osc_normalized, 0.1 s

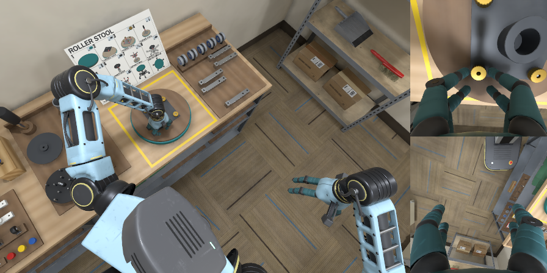R 377 -304 1188, 0 0 -100, 0 100 0, 112, tips 19 -66 131, 19 66 131, -19 66 131, -19 -66 131. L 415 309 849, 0 0 -100, 96 -28 0, 30, tips 19 23 131, 19 -23 131, -19 -22 131, -19 23 131. Base. Camera 118 -10 1861, 34 11 -93, 51 -86 9

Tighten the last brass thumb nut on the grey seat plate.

[0.000, 0.000, 0.000, 0.000, 0.000, 0.000, -1.00, 0.000, 0.000, 0.000, 0.000, 0.000, 0.000, 0.000, 0.000, 0.000, 0.000, 0.000, 0.000, 0.027, 0.010, 0.000, 0.005, -0.013, 0.362, 0.66, 0.000, 0.000, 0.000, 0.000, 0.000, 0.000, 0.000, 0.000, 0.000, 0.000, 0.000, 0.000, 0.000, 0.000, 0.000]
